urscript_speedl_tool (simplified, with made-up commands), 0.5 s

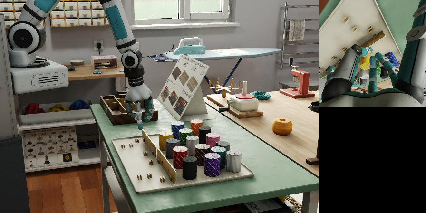R -73 487 1467, 14 99 5, 95 -15 28, 13, tips 0 -14 147, 113 -37 129, 8 12 147, -8 12 147, -112 -37 129. Base. Camera 1396, 0 28 96, 100 1 0

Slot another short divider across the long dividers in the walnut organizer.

speedl(in_tool([-0.077, 0.014, 0.066, 0.00, 0.00, 0.00]), a=5)
rq_move(235)
set_thumb([0.000, 0.000, 0.000])
set_index([0.000, 0.000, 0.000])
set_middle([0.000, 0.000, 0.000])
set_ring([0.000, 0.000, 0.000])
set_little([0.000, 0.000, 0.000])
set_base([0.000, 0.000, 0.000])
